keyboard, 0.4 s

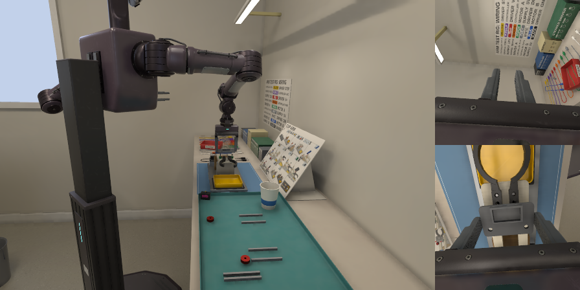R 49 328 1155, 0 100 0, -100 0 -8, 83. L -293 91 1432, 89 -1 46, 1 100 0, 24. Base. Camera 1349, 0 26 97, 100 -2 0

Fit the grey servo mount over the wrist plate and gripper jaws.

R> d3 f11 s18 x7 L> d1 s1
